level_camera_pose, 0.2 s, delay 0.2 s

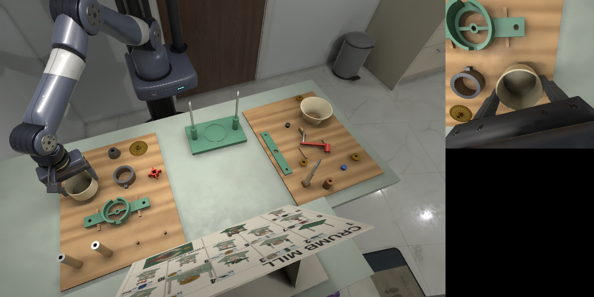R -434 676 342, 0 100 0, -81 0 -59, 81. Base. Camera 1582, 0 82 58, 100 0 0
R392669336500600500419500441081 B500500500

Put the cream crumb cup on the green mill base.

R400656340500600500422500437077
